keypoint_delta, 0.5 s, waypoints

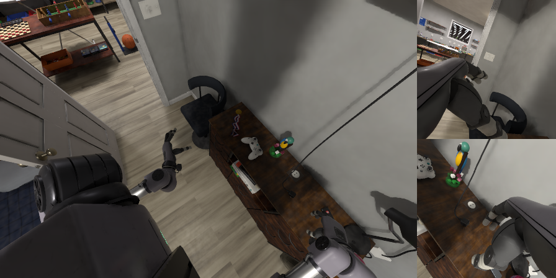R 444 690 -74, 1 100 -1, 59 0 80, 59, tips 15 10 124, 24 84 125, 5 84 125, -11 40 66, -27 38 60. L -137 644 301, 53 40 74, 68 32 -66, 96, tips 15 12 123, 26 -105 124, 5 -106 125, -16 -106 122, -40 -102 103. Base. Head 51 65. Camera 1815, 0 90 43, 100 0 0

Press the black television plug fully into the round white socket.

R500500503t500500500i500500500m500500500r500500499l500500499 L500499503500500500500499500 B579581447
